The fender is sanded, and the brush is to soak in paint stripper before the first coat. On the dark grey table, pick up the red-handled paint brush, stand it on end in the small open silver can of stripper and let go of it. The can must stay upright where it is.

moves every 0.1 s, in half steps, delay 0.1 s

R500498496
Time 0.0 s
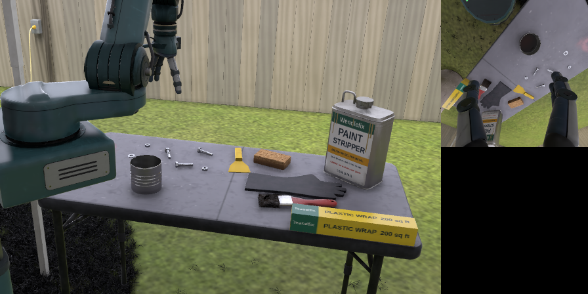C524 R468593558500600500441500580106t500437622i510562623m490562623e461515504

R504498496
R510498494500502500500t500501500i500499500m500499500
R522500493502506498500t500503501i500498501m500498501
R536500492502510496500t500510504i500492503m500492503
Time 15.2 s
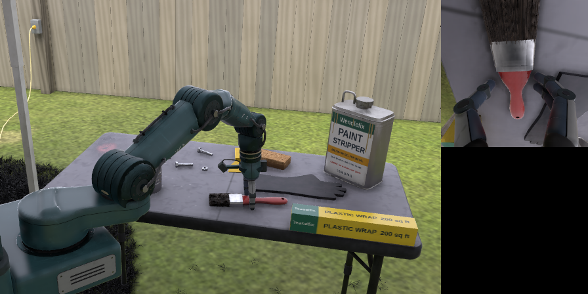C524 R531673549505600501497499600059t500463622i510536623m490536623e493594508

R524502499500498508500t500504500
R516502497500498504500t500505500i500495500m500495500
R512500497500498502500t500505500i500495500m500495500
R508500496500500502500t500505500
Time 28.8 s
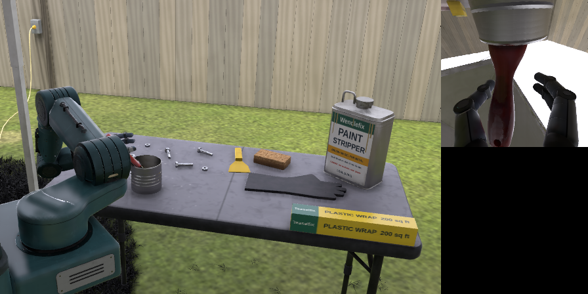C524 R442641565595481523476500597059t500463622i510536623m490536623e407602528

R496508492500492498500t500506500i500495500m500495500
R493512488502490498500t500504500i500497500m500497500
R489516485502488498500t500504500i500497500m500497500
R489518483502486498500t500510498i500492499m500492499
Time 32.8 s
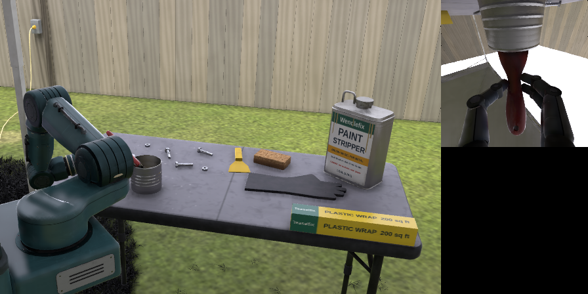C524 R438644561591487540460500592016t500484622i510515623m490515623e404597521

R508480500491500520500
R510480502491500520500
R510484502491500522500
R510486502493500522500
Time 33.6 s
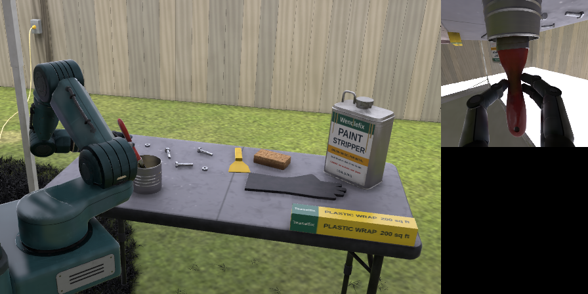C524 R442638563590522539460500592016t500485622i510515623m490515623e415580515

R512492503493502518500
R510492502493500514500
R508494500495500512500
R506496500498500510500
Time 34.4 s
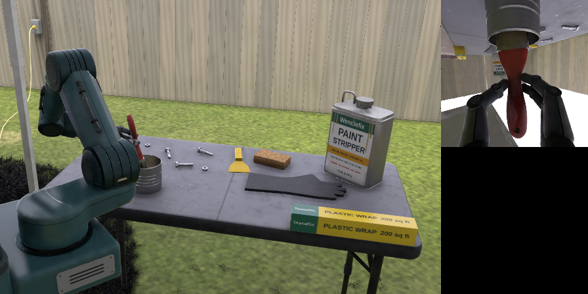C524 R445637564586536536461500592016t500485622i510515623m490514623e421575512

hold
hold
hold
hold
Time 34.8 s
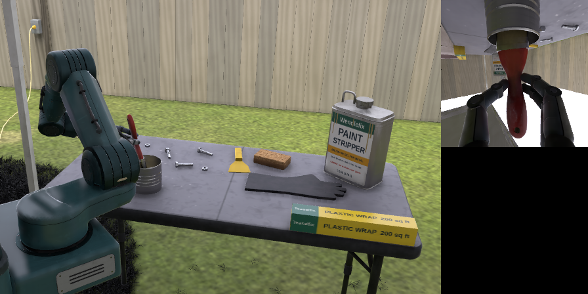C524 R445637564586536536461500592016t500485622i510515623m490514623e421575512

R500498498500500502500
hold
R500498496500500502500
R500498496500500504500
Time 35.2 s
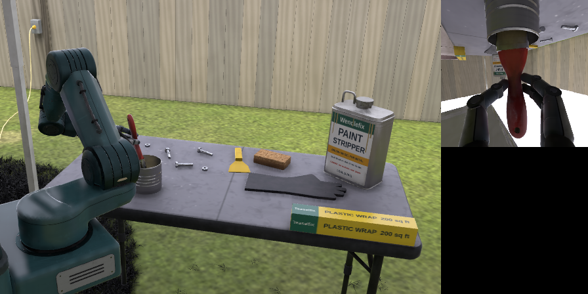C524 R445637564585537536461500592016t500485622i510515623m490514623e422574512

R498498496500500504500
R498500494500500506500
R498500494500500506500
R500500496500500506500
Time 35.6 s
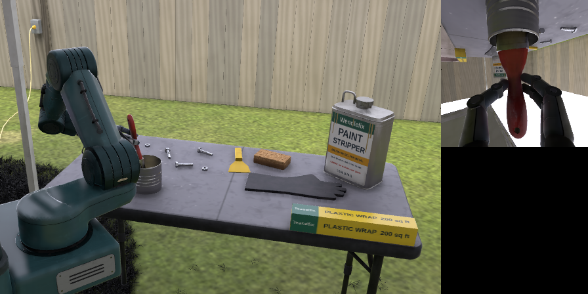C524 R445638563584541536461499592016t500485622i510515623m490514623e423573511

R500500496500502506500
R500502496500502508500
hold
R500502496502500504500
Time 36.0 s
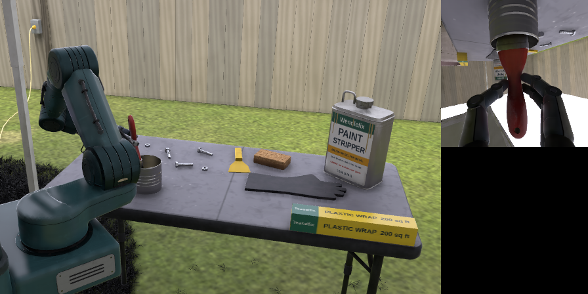C524 R445638563582545535462497592016t500485622i510515623m490514623e424572510

hold
R498500498500500502500
hold
hold
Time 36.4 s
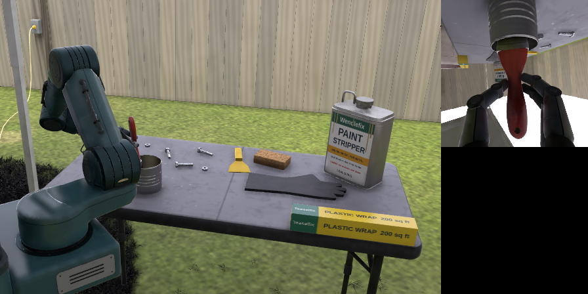C524 R445639563581546535462497592016t500485622i510515623m490514623e424572510

hold
R502500498
R502502498
hold
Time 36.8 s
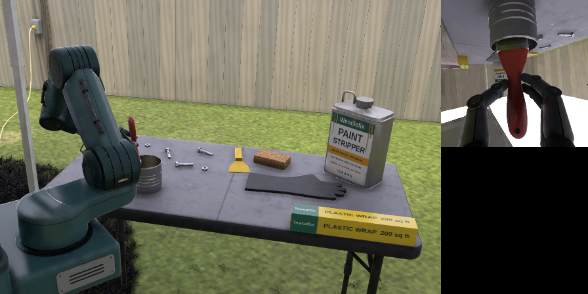C524 R445639563581546535462497592016t500485622i510515623m490514623e424572510

Rt500511496i500490497m500492497
Rt500504499i500497499m500497499
Rt500499500i500501500m500501500
Rt500498500i500502500m500502500
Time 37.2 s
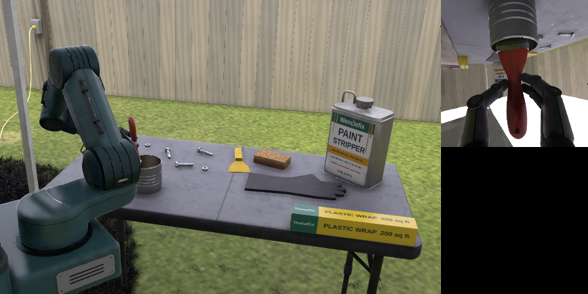C524 R445639563581546535462497592017t500484622i510516623m490515623e424572510

Rt500497500i500503500m500503500
Rt500496500i500504500m500504500
Rt500488500i500512500m500512500
Rt500484500i500516500m500517500
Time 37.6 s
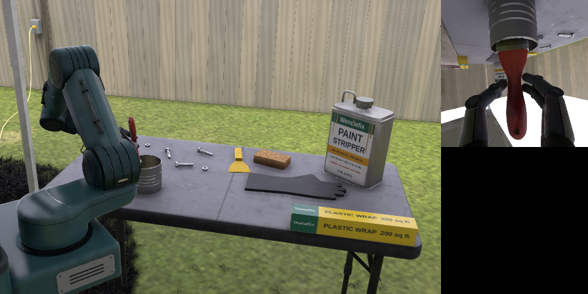C524 R445639563581546535462497592024t500480622i510519623m490518623e424572510

Rt500486500
hold
hold
hold
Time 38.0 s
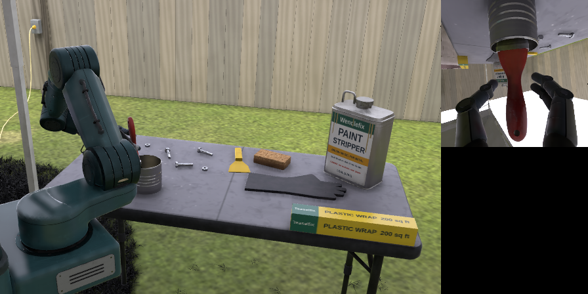C524 R445639563581546535462497592054t500465622i510534623m490534623e424572510

hold
hold
R496498496t500499500i500501500m500501500
R492496494t500497500i500503500m500503500
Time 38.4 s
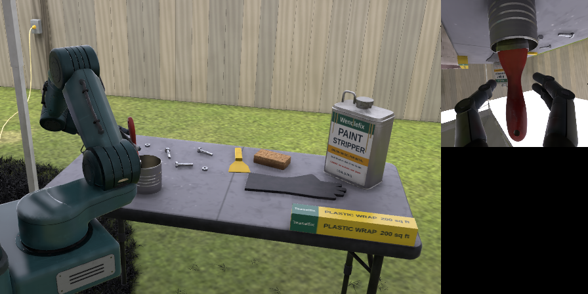C524 R445639563581546535462497592055t500465622i510534623m490534623e424572510

R486492491
R481486489t500496500i500504500m500504500
R475484487t500496500i500504500m500504500
R469482484i500504500m500504500
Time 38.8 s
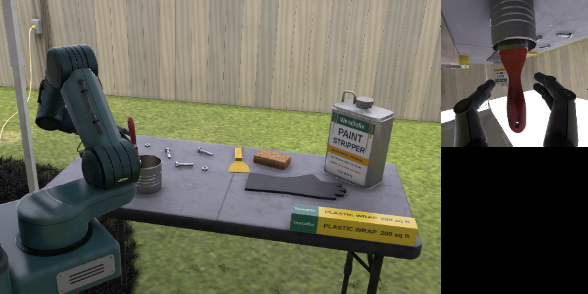C524 R441637561581546536462497592063t500461622i510538623m490538623e422571509

R463478480t500494500i500506500m500506500
R459474478t500496500i500504500m500504500
R457474478t500493500i500507500m500507500
R457474478t500497500i500503500m500503500
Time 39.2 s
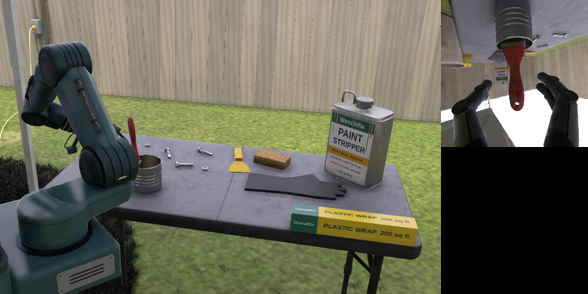C524 R433633558581546536462497592072t500456622i510543623m490543623e419569506

R457474478t500492500i500508500m500508500
R457474480t500498500i500502500m500502500
R461476482t500492500i500508500m500508500
R465480484t500498500i500502500m500502500
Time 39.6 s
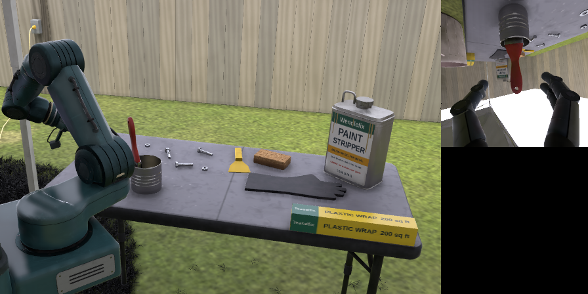C524 R424627554581546536462497592083t500451622i510548623m490548623e415568504

R473484487t500493500i500507500m500507500
R479488487t500498500i500502500m500502500
R486490491t500495500i500505500m500505500
R492492494
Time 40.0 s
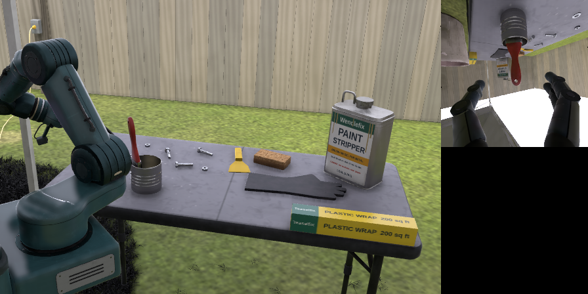C524 R418624551581546536462497592095t500445622i510554623m490554624e413568503

R496496496
hold
hold
hold
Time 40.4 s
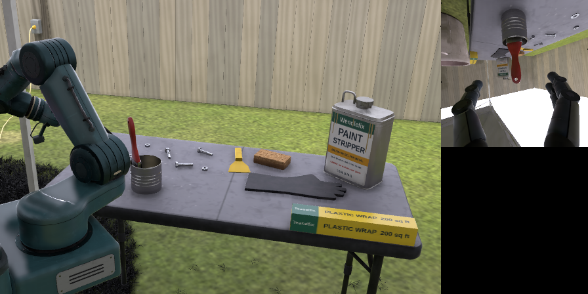C524 R417624551581546535462497592100t500442622i510557623m490557623e413568503

hold
hold
hold
hold
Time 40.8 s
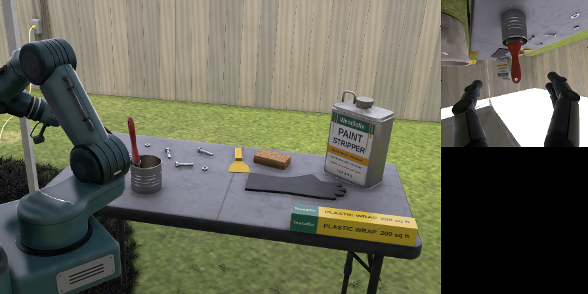C524 R417624551581546535462497592101t500442622i510557623m490557623e413568503

hold
hold
hold
hold
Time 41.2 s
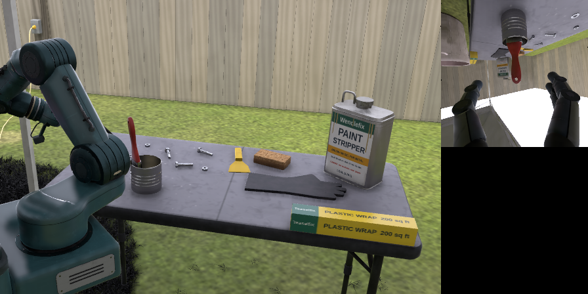C524 R417624551581546535462497592101t500442622i510557623m490557623e413568503

hold
hold
hold
hold
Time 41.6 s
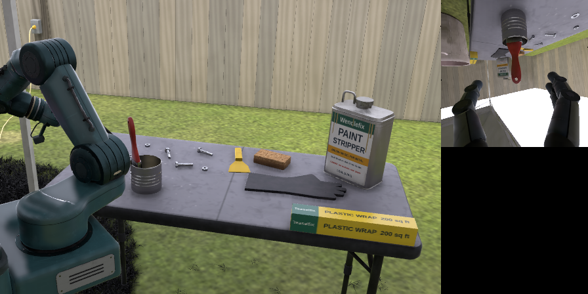C524 R417624551581546535462497592101t500442622i510557623m490557623e413568503

hold
hold
hold
hold
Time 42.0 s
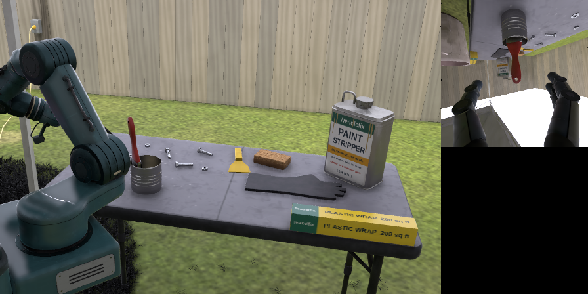C524 R417624551581546535462497592101t500442622i510557623m490557623e413568503

done
